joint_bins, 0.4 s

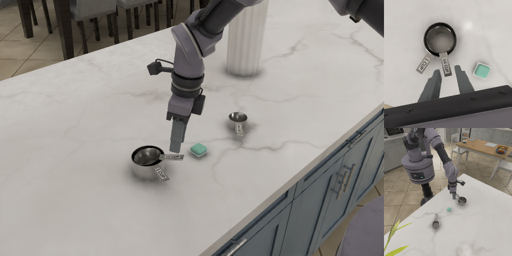R joints -40 58 78 -4 45 -57, 465 391 101, 2 13 -99, 98 -19 0, 31. Torso joints 331. Camera -240 351 642, 82 1 -58, 2 -100 1

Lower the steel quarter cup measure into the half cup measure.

132 124 134 129 121 143 72 128
